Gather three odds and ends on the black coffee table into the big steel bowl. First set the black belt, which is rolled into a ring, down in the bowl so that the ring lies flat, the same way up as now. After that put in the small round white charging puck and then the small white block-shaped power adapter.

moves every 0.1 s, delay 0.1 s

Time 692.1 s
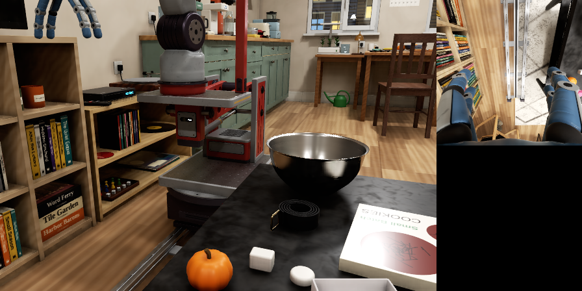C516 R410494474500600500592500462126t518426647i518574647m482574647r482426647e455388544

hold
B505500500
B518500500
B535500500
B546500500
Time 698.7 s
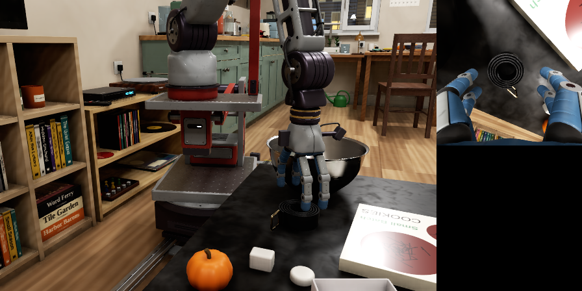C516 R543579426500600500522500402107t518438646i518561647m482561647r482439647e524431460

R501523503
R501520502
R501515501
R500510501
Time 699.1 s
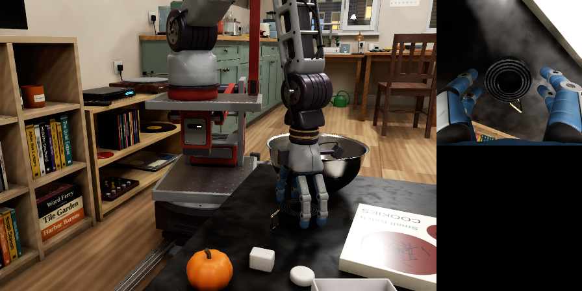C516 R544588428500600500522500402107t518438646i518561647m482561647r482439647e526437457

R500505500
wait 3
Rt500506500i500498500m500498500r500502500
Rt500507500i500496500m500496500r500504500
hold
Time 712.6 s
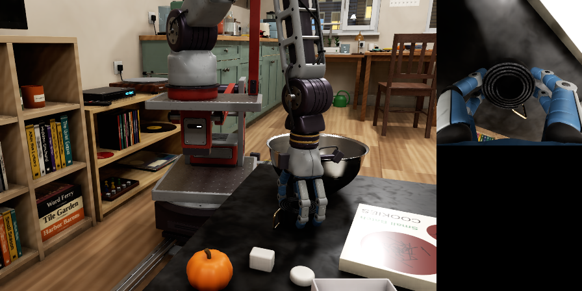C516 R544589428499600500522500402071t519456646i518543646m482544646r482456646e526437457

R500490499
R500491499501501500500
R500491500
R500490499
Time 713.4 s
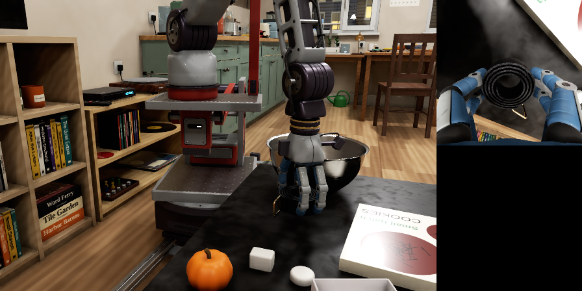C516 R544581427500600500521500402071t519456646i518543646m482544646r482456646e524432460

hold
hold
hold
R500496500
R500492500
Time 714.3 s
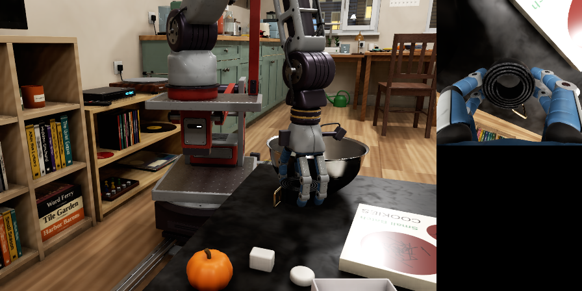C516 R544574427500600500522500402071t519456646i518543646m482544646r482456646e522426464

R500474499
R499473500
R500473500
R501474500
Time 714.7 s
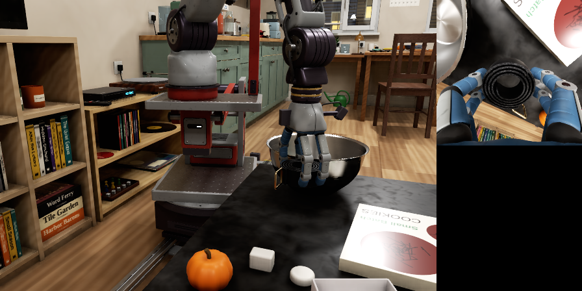C516 R543563426501600500522500402071t519456646i518543646m482544646r482456646e518418469

R503476505
R505478512
R507481517
R509484519
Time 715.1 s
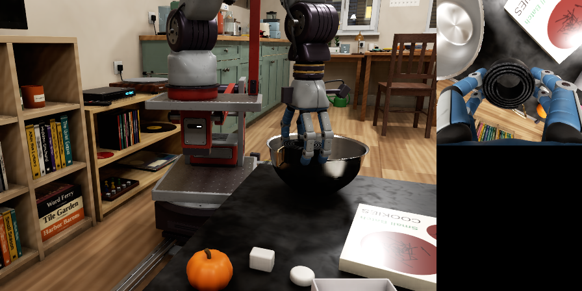C516 R545553430501600500522500402071t519456646i518543646m482544646r482456646e517411476

R510488521
R510491522500500500500
R510495523
R511498523
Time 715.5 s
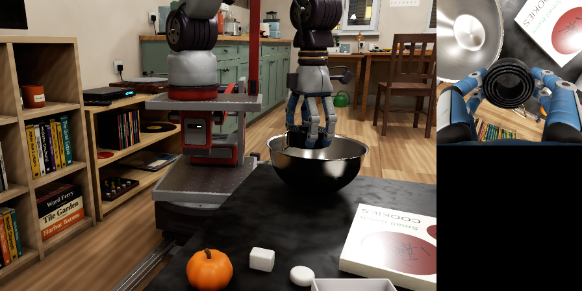C516 R549548439500600500522500402071t519456646i518543646m482544646r482456646e518407484

R511500524
R511500524
R511500524
R511500524
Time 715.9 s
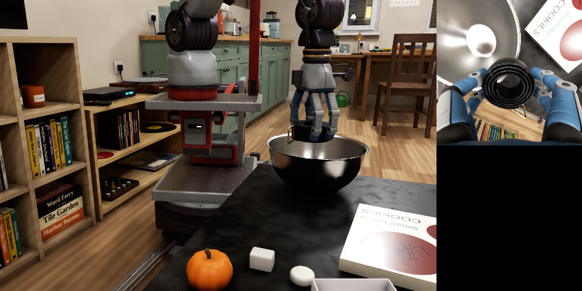C516 R554548450500600500522500402071t519456646i518543646m482544646r482456646e521405489

R511500524
R511500524
R511500524
R511501524
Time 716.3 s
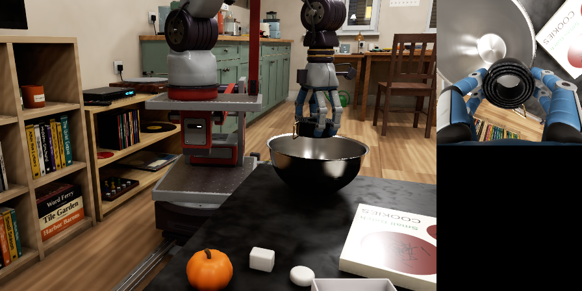C516 R559548460500600500522500402071t519456646i518543646m482544646r482456646e524404494

R511503523
R510506523
R509510522
R508513519
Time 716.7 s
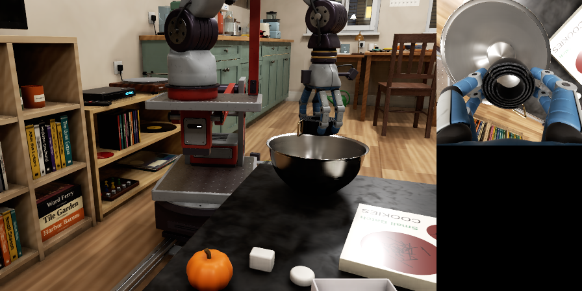C516 R564551470500600500522500402071t519456646i518543646m482544646r482456646e529405498

R506518515
R505521512
R503524508
R502525505
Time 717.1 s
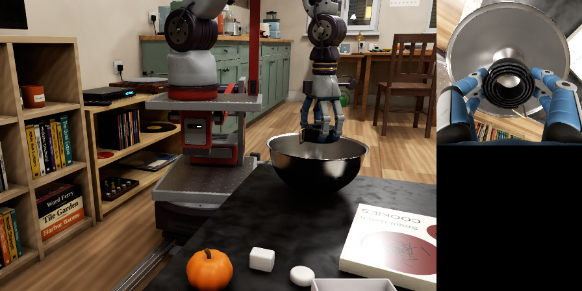C516 R566559477500600500522500402071t519456646i518543646m482544646r482456646e537410497

R502526503
R501524503i501447480m501447481r501553480
R500521502i501447480m501447481r501553480
R500518501i501447480m501447481r501553480
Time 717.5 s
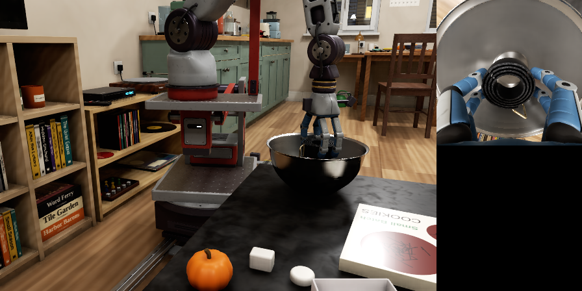C516 R567570478500600500522500402071t519456646i518543646m482544646r482456646e544418493

R500514500i501447480m501447481r501553480
R500509500i501447480m501447481r501553480
R500504499i501447480m501447481r501553480
Ri501447480m501447481r501553480
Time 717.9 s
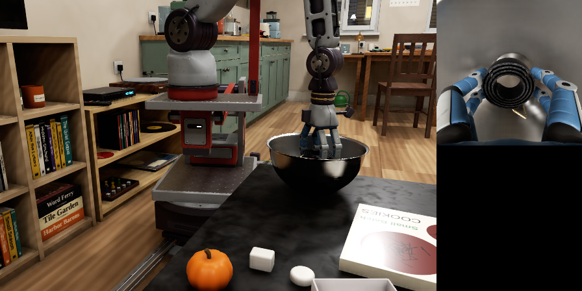C516 R567576478500600500522500402071t519456646i518543646m482544646r482456646e546422491

Ri501447480m501447481r501553480
Ri501447480m501447481r501553480
R500500501i501447480m501447481r501553480
R500501501i501447480m501447481r501553480
R500503500i501447480m501447481r501553480
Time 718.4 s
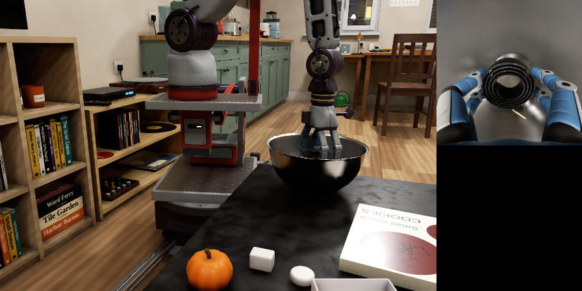C516 R567576478500600500522500402071t519456646i518543646m482544646r482456646e547422491

R500506500i501447480m501447481r501553480
R500508500i501447480m502447481r501553480
R501509500i502447480m502447481r502553480
R501511500i502447480m502447481r502553480
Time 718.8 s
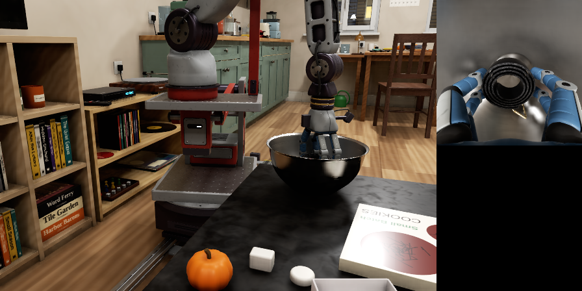C516 R567579478500600500522500402071t519456646i518543646m482544646r482456646e549425490

R500512500i502447480m502447481r502553480
R500512500i502447480m502447481r502553480
R500512500i502447480m502447481r502553480
R500512500i502447480m502447481r502553480
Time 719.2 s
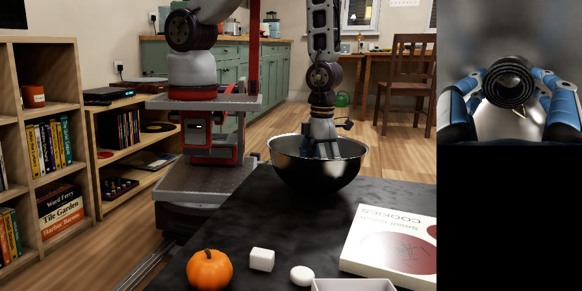C516 R567585478500600500522500402071t519456646i518543646m482544646r482456646e552429488

R500510500i502447480m502447481r502553480
R500508500i502447480m502447481r502553480
R500506500i502447480m502447481r502553480
R500504500500500501500i502447480m502447481r502553480
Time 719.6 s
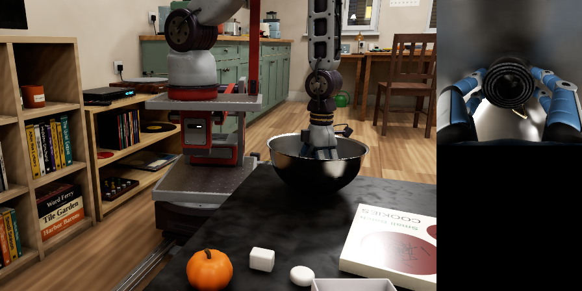C516 R567589478500600500522500402071t519456646i518543646m482544646r482456646e554433487

Ri502446480m502447481r502553481
Ri502446480m502447481r502553481
Ri502446480m502447481r502553481
Ri502446480m502447481r502553481
R500504500t499528495i501458489m501458489r501542489
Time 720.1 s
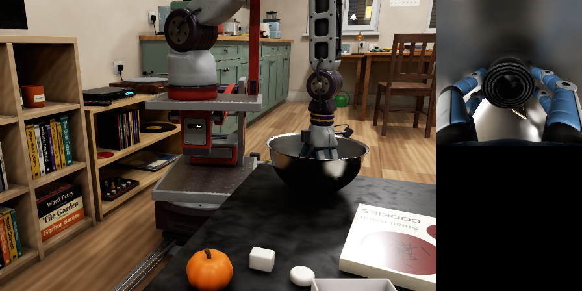C516 R567589478500600500522500402071t519456646i518543646m482544646r482456646e554433487

Rt500510499i501485499m501485499r501515499
Rt500499500i500500501m500500501r500500501
hold
Rt500499500i500500499m500501500r500499500
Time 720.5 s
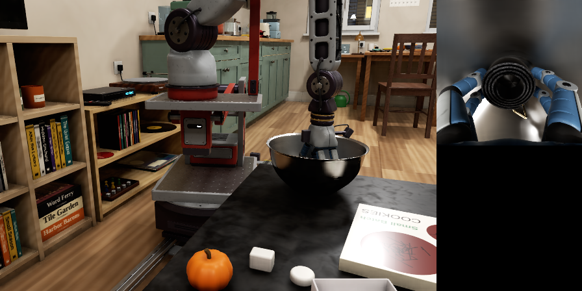C516 R567589478500600500522500402075t519455646i518546647m482547647r482454647e554433487

Ri500500499
Rt500496501i500502500m500501500r500498500
Rt500493501i500504501m500504500r500495500
Rt500492501r500496500
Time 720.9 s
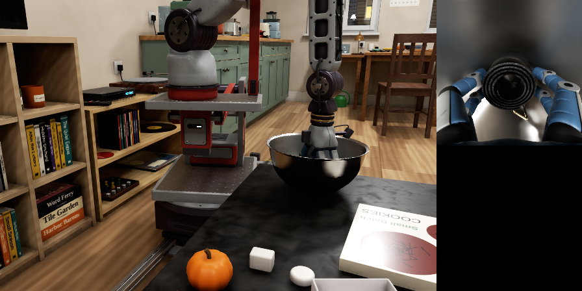C516 R567589478500600501522501402078t519455646i518549647m482549647r482452647e554433487

Ri500502500
Rt499492500m500500499
Rm500499500
hold
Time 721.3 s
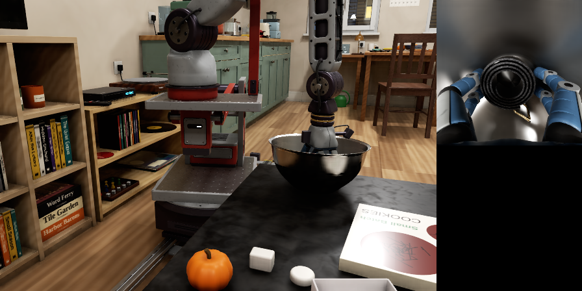C516 R567589478500600501522501402084t518450647i518550647m482550646r482450647e554433487

Rt500495500
Ri500499500
R499501501t501493500i500501500m500502500r500498500
R499498501
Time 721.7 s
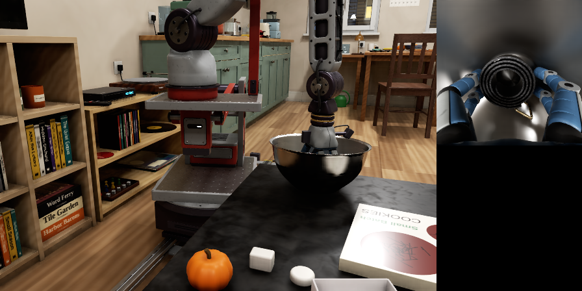C516 R567589478500600501522501402085t518449647i518550647m482550647r482450647e554433487

R499494501499500500500t501493500
R500489500i500501500
R500483500t500498500
R500477500t500504500
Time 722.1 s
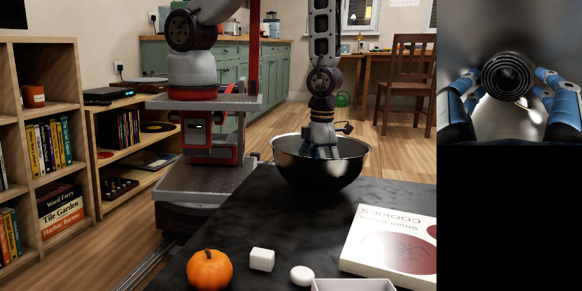C516 R567584478500600500522500402093t519442647i518551647m482552647r482448647e552429489

R499474500t500505500
R499473499
R499473499t500502500
R498473499
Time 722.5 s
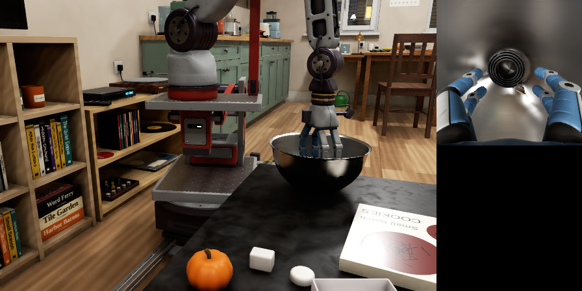C516 R567573478500600500522500402088t519447647i518552647m482552647r482448647e545419493

R498474498
R498474496500501500500
R498474494
R496476490500502500500
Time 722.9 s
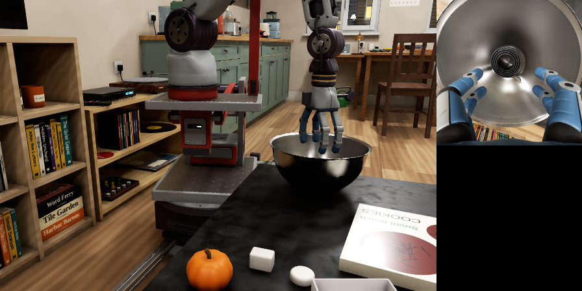C516 R566561476500600500521499402088t519448647i518552647m482552647r482448647e537410497

R495478487500503500500
R495482486500504500500
R496487488500504500500
R497491491500503501500
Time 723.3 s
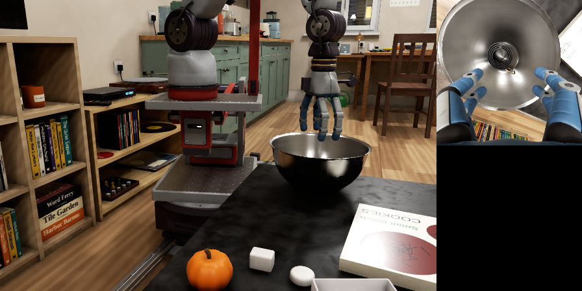C516 R564553471500600500516499401088t519448647i518552647m482552647r482448647e530406497

R497494493500502501500
R498497496500501500500
hold
hold
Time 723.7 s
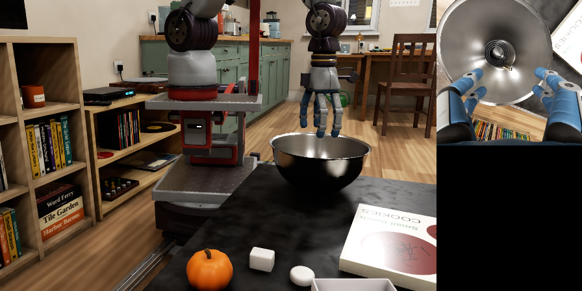C516 R563551469500600500514500401088t519448647i518552647m482552647r482448647e528405497

hold
Rt500497501i500504501m500504501r500496501
Rt500490501i500511501m500511501r500489501
Rt500483501i500517501m500517501r500483501
Rt500484499i500517499m500517499r500483499
Rt500491499i500512499m500511499r500489499
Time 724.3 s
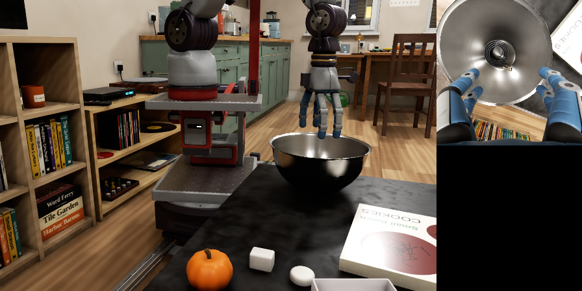C516 R563551469500600500514500401116t519434648i518566648m482566648r482434648e528405497

Rt500495499m500505499
hold
hold
R498500494500501500500t500505500i500498500m500499500r500502500
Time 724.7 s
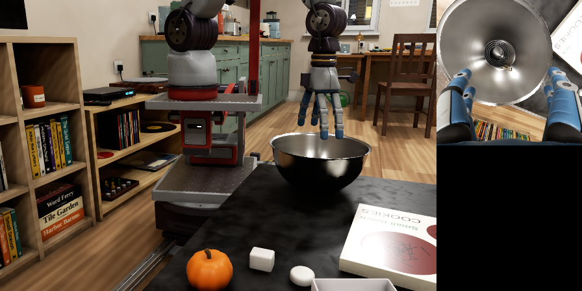C516 R563551469500600500514500401126t519426647i518575647m482574647r482426647e528405497

R496500487t499508500i500494500m500495500r500505500
R494499480500501500500t500511500i500491500m500492500r500508500
R493499475500502500500t500510500i500490500m500490500r500510500
R490500468500503500500t500508500i500490500m500490500r500510500
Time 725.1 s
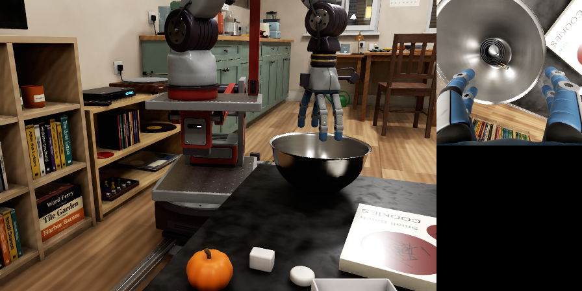C516 R561551462500600500512500401114t519436647i518567647m482567647r482433647e526406493

R488500462500503500500t500505500i500490500m500490500r500510500
R488499460500504500500t500504499i500490499m500490499r500510499
R488499460500504500500t500504500i500490500m500489500r500511500
R487499460500503501500t500506500i500490500m500489500r500511500
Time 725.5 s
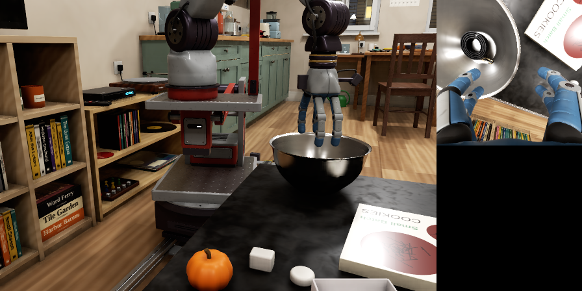C516 R556551446500600500507500400094t519444647i518554647m482554647r482446647e522409484

R486499460500503501500t500507500i500489500m500489500r500511500
R487500460500504500500t500508500i500489500m500489500r500511500
R488501460499504500500t500508500i500496500m500495500r500505500
R488501460499504500500t500508500i500496500m500495500r500504500
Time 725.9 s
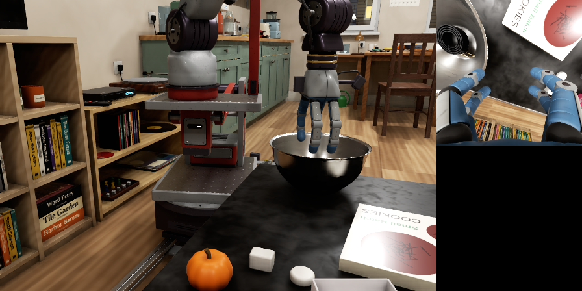C516 R550551428500600501502501400073t519453647i518542647m482541647r482459647e518413475

R488502460500505500500t500508500i500497500
R488504460500505500500i500484498m500485498r500515498
R487506460499505500500t500501500i500499500m500499500r500501500
R487508460499505500500t500501500i500499500m500501500r500501500
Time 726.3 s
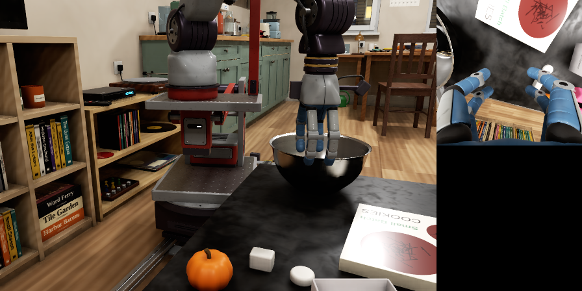C516 R545552411500600501495501400055t519461647i518533646m482533646r482467646e515420466

R488510460499505500500i500506501m500506501r500494501
R488512462500504500500i500503500
R488514463500503500500m500502500
R488519465
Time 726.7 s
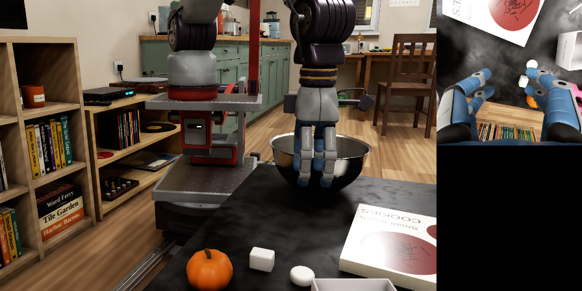C516 R539556394500600501488501401059t519462647i518537647m482537647r482463647e512430455

R488524469
R491525475
R494522482
R495517487
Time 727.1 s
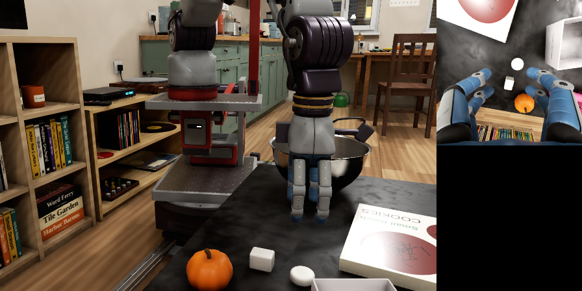C516 R535566381500600501487501401060t519462647i518538647m482538647r482462647e511442447

R496513492
R499507496
hold
hold
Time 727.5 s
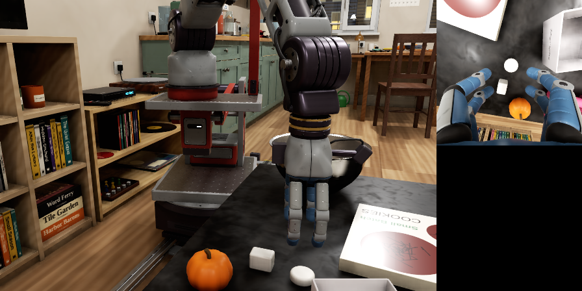C516 R534571378500600501487501401060t519462647i518538647m482538647r482462647e511446445

hold
R500503500t500502500i500498500m500498500r500502500
R500506499t500505500i500495500m500495500r500505500
R501509499t500505500
